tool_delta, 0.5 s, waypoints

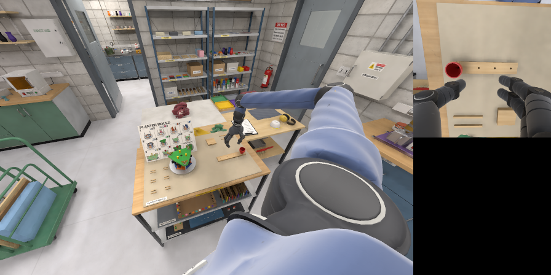R 211 747 796, -2 100 -1, -96 -2 -27, 68, tips 0 -46 177, 15 44 178, -15 44 178. Base. Camera 1752, 0 65 76, 100 0 0

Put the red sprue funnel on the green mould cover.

R512413530501500500501t500500500i500500500m500501500 B500500501
